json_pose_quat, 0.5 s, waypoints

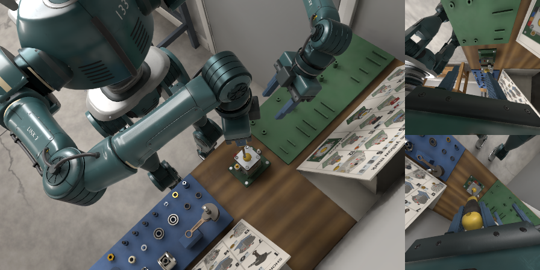R 445 64 252, 0 0 -100, -78 62 0, 33. L 417 198 160, -22 -54 -81, 93 -38 0, 60. Base. Camera 692 -94 888, -42 14 -89, 66 72 -20
{"right": {"position": [0.445, 0.064, 0.252], "rotation": [0.001, 0.433, -0.901, 0.001], "gripper": 0.033}, "left": {"position": [0.417, 0.198, 0.160], "rotation": [0.172, 0.790, 0.530, -0.256], "gripper": 0.060}, "base": [0.000, 0.000, 0.000]}

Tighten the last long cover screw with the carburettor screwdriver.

{"right": {"position": [0.435, 0.074, 0.251], "rotation": [0.001, 0.838, -0.546, 0.002], "gripper": 0.000}}
